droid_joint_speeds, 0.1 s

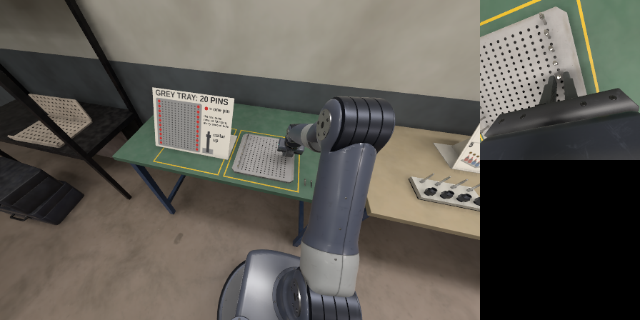R joints -9 45 82 -6 31 13, 623 82 38, 37 1 -93, 1 -100 0, 16. Torso joints 493. Base. Camera 16 173 665, 62 16 -77, 25 -97 0

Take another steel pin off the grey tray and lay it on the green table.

[-0.02, 0.00, 0.00, -0.10, 0.01, 0.09, 0.93, 0.000, 0.000, 0.000, 0.00]
